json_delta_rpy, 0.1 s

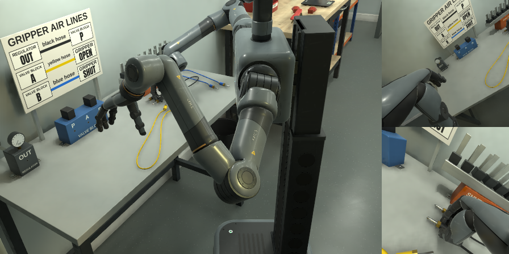R 475 -387 866, 5 8 -100, 82 -57 0, 10, tips 17 33 123, 25 59 124, 6 60 123, -14 43 57. L 457 299 1138, 0 0 -100, -91 42 0, 96, tips 17 13 122, 29 -106 123, 6 -107 125, -18 -107 121. Base. Camera 189 1179 1687, 8 -84 -53, -100 -5 -6

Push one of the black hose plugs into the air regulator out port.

{"right": {"grip": 0.00}}
